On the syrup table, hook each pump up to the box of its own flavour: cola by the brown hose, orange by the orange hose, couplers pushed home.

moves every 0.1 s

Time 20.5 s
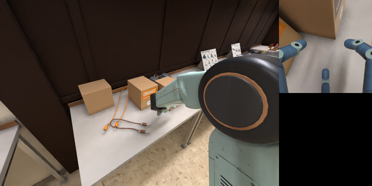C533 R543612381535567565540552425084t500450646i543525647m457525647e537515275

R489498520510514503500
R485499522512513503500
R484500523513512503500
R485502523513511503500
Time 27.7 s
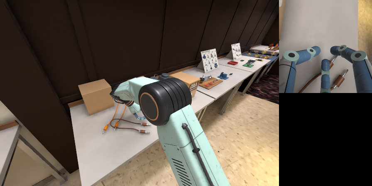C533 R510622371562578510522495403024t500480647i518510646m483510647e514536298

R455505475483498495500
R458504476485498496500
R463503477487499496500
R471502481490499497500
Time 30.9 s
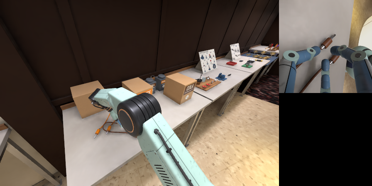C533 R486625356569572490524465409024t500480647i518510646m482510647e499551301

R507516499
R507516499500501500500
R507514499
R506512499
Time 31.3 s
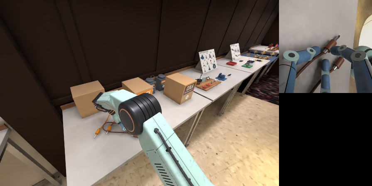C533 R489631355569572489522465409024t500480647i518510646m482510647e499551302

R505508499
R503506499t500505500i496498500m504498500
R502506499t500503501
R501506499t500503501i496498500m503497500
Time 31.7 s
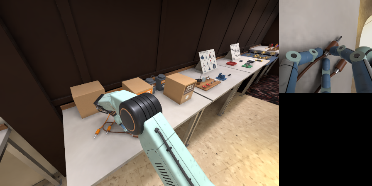C533 R490633355569572490522466409016t500486645i516509647m486509646e500551303

R501506500t500502501i500501500m503497500
R501507499t500502501m503497500
R502507499t500502501m503497500
R501507499t500502502m503497501
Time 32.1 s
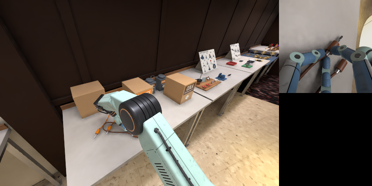C533 R490634355569572490522466409012t500490645i518510647m490508646e499552303

R502508499t500502501m498499500
R502509498t500503501i499499499
R502509498t500501499i494496497m504495497
Rt500503498i491494496m507492496
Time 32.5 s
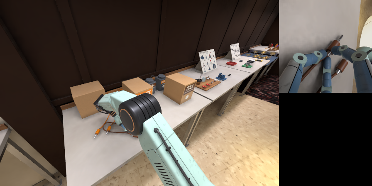C533 R490634356569572490522466409012t500494645i519512647m491510646e499552303

hold
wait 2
R501507499
R501503499
R501498499
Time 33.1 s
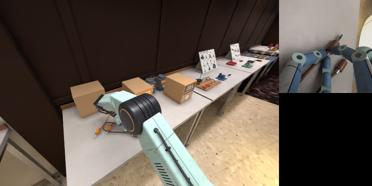C533 R490634355569571490522465409011t500493645i519511647m491508646e499552303

R501493499
R501487500
R501481500500500501500
R500476500
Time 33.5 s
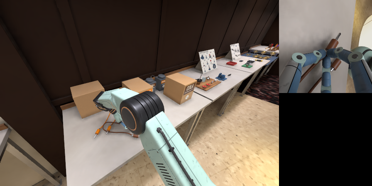C533 R491629355569572489522465409004t500492646i510506644m491508646e501549302

R500473500
R500475500
R500484500
hold
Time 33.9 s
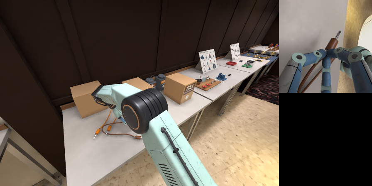C533 R491619355568572489522465409004t500492645i510506643m491508646e502546300

hold
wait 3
R499500499
hold
hold
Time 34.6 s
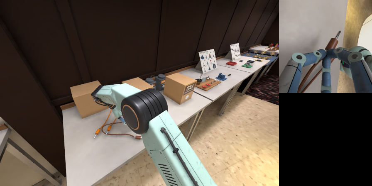C533 R490619355569572489522465409004t500492646i510506643m491508646e502546300

hold
R502494500500496502500
R504488499500492504500
R506484498500489505500
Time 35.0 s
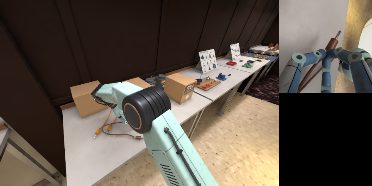C533 R491617355568573492526466410004t500492646i509506643m491508646e504542297

R507483499500487505500
R509484500500485505500
R511487500500484505500m507494496
R512491501500483505500t500505498i499499500m508493496
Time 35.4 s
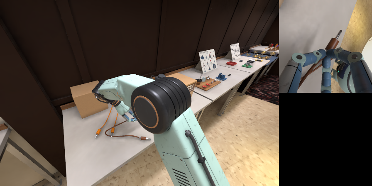C533 R494611355562578505547469417004t500492646i509506643m491508646e512531289

R513494502499483504500t500506497i498498499m509492494
R515497504499484503500i499499500m508493495
R516500506499483502500t500507497i498499499m510492494
R517502508500483502500t500507496i497498499m511492493
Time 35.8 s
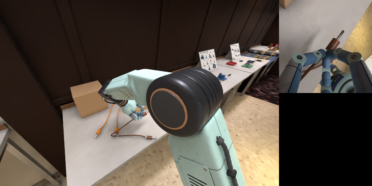C533 R501609357554582521570471434002t500493646i508505643m491507647e519524283

R517504509500483501500t500506497i500499500m509493495
R517505509500484501500t500504498i502500501m507494496
R517505510500484500500
R515505509500487500500
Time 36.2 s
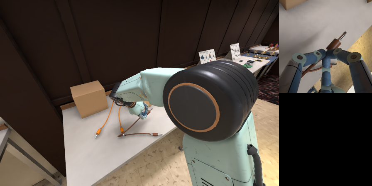C533 R508611362546582533584471453002t500492646i508505643m491507647e526519279

R512505507500490500500
R506502504501494500500
hold
R500500500
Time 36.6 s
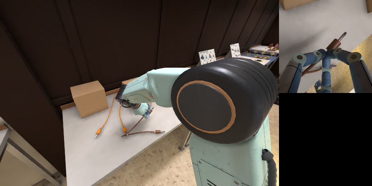C533 R511612364543582538588472462002t500492646i508505643m491507647e528518277

hold
R500500501500499500500
R498501501500496500500
R497503502500492500500
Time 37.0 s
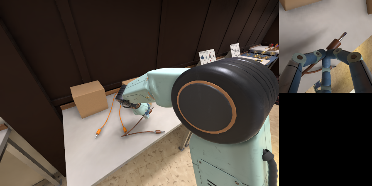C533 R511612364542582539589471464002t500492646i508505643m491507647e528518277

R495504504500488499500
R494505505501485499500
R494505505501484500500
R495505505501483500500
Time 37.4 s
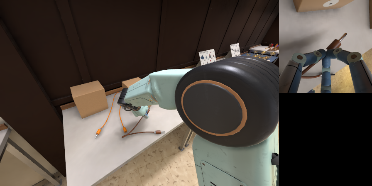C533 R509614366534581548594471483003t500492646i508505643m491507647e529517275

R496505506501483500500t500505498
R498505506501483500500
R500505507502483500500
R502505508502483499500i500500501
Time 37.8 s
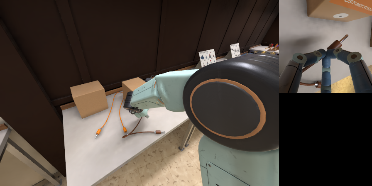C533 R507616370521580556595470506003t500492646i508505643m491507647e531516274

R506505509502483499500
R509505509502484500500m508493495
R511504509502487500500
R510503508501490500500
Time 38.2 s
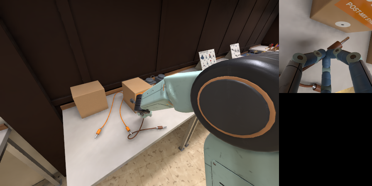C533 R510619374509578562591469527003t500492646i508505643m491507647e534515273

R506501505501494500500t500506497
hold
hold
hold
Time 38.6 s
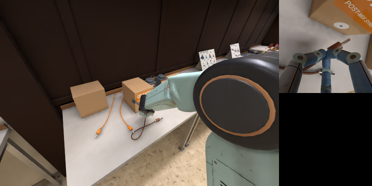C533 R512619375505578563589468532002t500493646i508505643m491507647e535515273

hold
hold
hold
R503494504499502500500
R507487509499505500500
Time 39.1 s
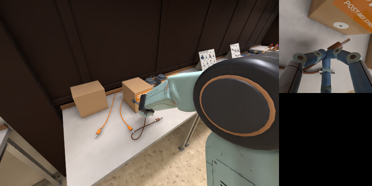C533 R512619375506578563590468531002t500493646i508505643m491507647e535515273

R511481514499508500500
R516478518499509500500
R520479522500510500500
R523482525500511500500
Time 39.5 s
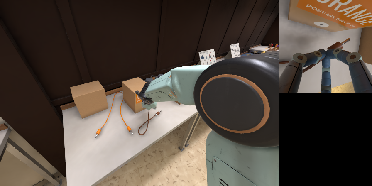C533 R518610381512579560593469521002t500493646i508505643m491507647e535515274

R525487527500509500500
R526492527501506500500
R527497527
R525500526501500499500
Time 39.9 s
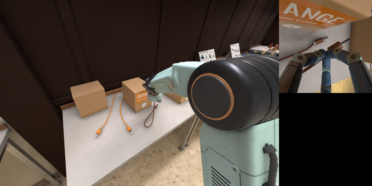C533 R529606393519579559595470510002t500493646i508505643m491507647e536518281

R521502522501498499500
R516502517502498499500
R510501509
hold
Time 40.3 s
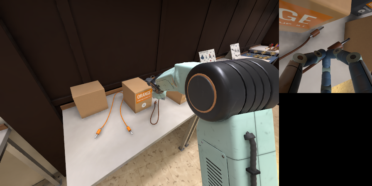C533 R537607401519578560594468512002t500493646i508505643m491507647e537520285

hold
hold
hold
R505509495500501500500
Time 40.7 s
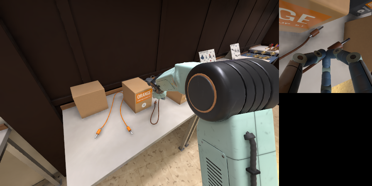C533 R538606401519577560594468512002t500493646i508505643m491507647e537520285

R511518490500502500500
R517526486500504500500m509493495
R521529483500505500500t500506497i499499499m510492494
R524531484500505500500t500507497i498498499m511492494
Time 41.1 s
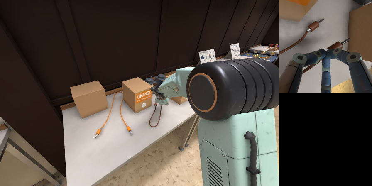C533 R543615397521577560595468507002t500493646i508505643m491507647e538520286

R524530487501504500500i499499499m510492494
R518529491501503500500t500505497i501500500m508493495
R511526494t500506497
R505520497
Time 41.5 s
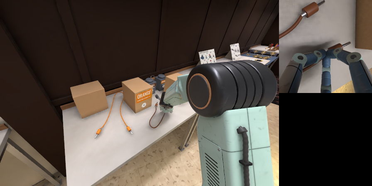C533 R552628392524577559595468502002t500493646i508505643m491507647e539522289

R502514498i499499500
R501508499m509493495
Rt500507497i498499499m510492494
Rt500508496i497498498m511491493
